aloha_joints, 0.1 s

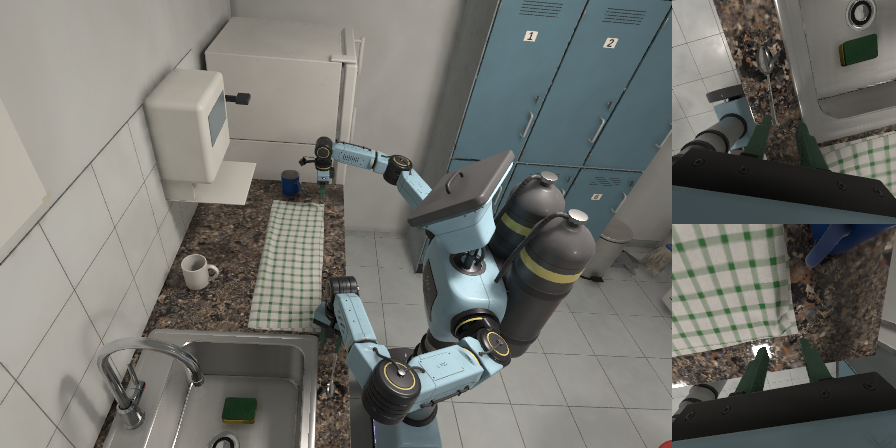R joints 102 72 -93 70 90 -101 -5, 431 -581 88, -3 -1 -100, 4 -100 1, 44. L joints 113 34 -104 115 -79 88 -39, 388 140 77, 6 14 -99, 89 -46 -1, 35. Torso joints 230. Camera 453 773 1064, -5 -76 -65, -100 0 8
[1.965, 0.587, -1.820, 2.009, -1.374, 1.538, -0.685, 0.32, 1.787, 1.258, -1.616, 1.216, 1.564, -1.770, -0.084, 0.40, 0.230]

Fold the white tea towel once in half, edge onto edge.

[1.984, 0.634, -1.873, 2.045, -1.374, 1.531, -0.503, 0.32, 1.789, 1.258, -1.616, 1.218, 1.564, -1.773, -0.083, 0.40, 0.229]
